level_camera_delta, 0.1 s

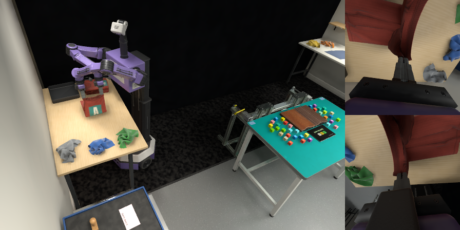R -518 1200 1627, 7 99 -14, -45 16 88, 3. L -650 1200 1560, 8 99 -14, 45 -15 -88, 2. Base. Camera 2219, 5 65 76, 100 -8 0

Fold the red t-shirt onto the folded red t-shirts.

R501500499500500500499 L501500498500500500498 B500500496
